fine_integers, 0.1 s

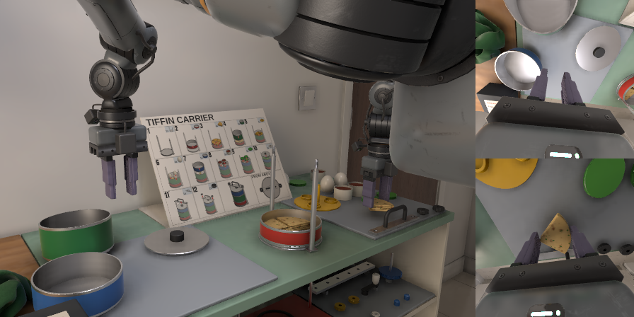R 485 -463 51, 0 0 -100, 0 -100 0, 60. L 600 200 170, 0 0 -100, 0 -100 0, 30. Base. Camera -148 489 414, 77 -59 -23, -60 -80 1
48488,-46344,5111,-31399,-55,-54,6018,60016,19981,17031,31407,-53,34,2977,0,0,0

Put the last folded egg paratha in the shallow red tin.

48561,-45566,7411,-31390,767,-55,5654,60066,20003,17033,31410,-51,39,2978,-1,0,0
